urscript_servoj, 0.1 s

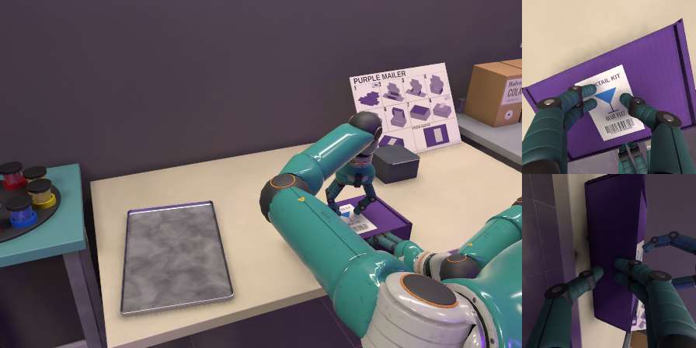R joints 84 36 -82 131 -7 -104 93, 479 -1 49, 90 15 -41, 40 7 91, 15, tips 0 -17 145, 12 16 146, -12 15 146. L joints 111 33 -64 74 -103 93 -48, 602 1 96, 16 -1 -99, -36 -93 -5, 32, tips 0 24 144, 12 -25 146, -12 -25 146. Torso joints 380. Base. Camera -204 536 713, 82 -31 -48, -36 -93 -1
servoj([1.4625, 0.6306, -1.4286, 2.2920, -0.1278, -1.8071, 1.6239]) # right
rq_move(224) # right
set_thumb([0.000, -0.017, 0.145]) # right
set_index([0.012, 0.016, 0.146]) # right
set_middle([-0.012, 0.015, 0.146]) # right
servoj([1.9301, 0.5708, -1.1238, 1.2866, -1.7982, 1.6284, -0.8387]) # left
rq_move(191) # left
set_thumb([0.000, 0.024, 0.144]) # left
set_index([0.012, -0.025, 0.146]) # left
set_middle([-0.012, -0.025, 0.146]) # left
set_torso([0.380])
set_base([0.000, 0.000, 0.0000])

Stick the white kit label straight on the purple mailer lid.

servoj([1.4631, 0.6304, -1.4279, 2.2916, -0.1269, -1.8076, 1.6235]) # right
rq_move(223) # right
set_thumb([0.000, -0.017, 0.146]) # right
set_index([0.012, 0.016, 0.147]) # right
set_middle([-0.012, 0.017, 0.147]) # right
servoj([1.9095, 0.5974, -1.1240, 1.3982, -1.7925, 1.6462, -0.7612]) # left
rq_move(186) # left
set_thumb([0.000, 0.026, 0.145]) # left
set_index([0.012, -0.026, 0.146]) # left
set_base([0.000, 0.000, -0.0001])
